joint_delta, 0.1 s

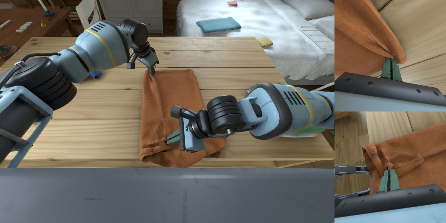R joints 103 39 -93 133 -111 54 5, 339 -13 847, 0 57 -82, 100 0 0, 4. L joints 108 10 -80 50 79 -74 -6, 692 75 843, 18 -18 -97, 71 71 0, 3. Torso joints 380. Base. Head 0 58. Camera 193 0 1268, 53 0 -85, 0 -100 0

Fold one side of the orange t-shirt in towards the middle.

R500499500500500500501524 L500500500500500500500524 B500500500 E500499
